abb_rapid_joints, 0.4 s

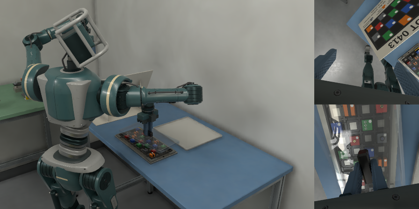R joints 92 64 -114 134 -105 74 4, 309 -233 86, 0 0 -100, 93 -38 0, 18. L joints 121 42 -94 82 -69 110 -138, 480 251 407, 0 0 -100, 0 -100 0, 110. Torso joints 489. Base. Camera -1090 -883 910, 84 36 -40, 39 -92 0
T_ROB_R: MoveAbsJ [92.1,64.0,-113.6,134.2,-104.8,74.2,4.3], vmax, fine, tool0;
T_ROB_R: g_MoveTo 17.5;
T_ROB_L: MoveAbsJ [121.2,42.4,-94.5,81.6,-69.1,109.6,-138.1], vmax, fine, tool0;
T_ROB_L: g_MoveTo 110.0;
Set_torso [489.1];
Set_base [0.0,0.0,0.0];

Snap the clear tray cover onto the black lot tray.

T_ROB_R: MoveAbsJ [88.8,58.8,-112.8,132.3,-106.9,73.0,16.2], vmax, fine, tool0;
T_ROB_R: g_MoveTo 0.1;
Set_base [-0.1,0.1,0.0];
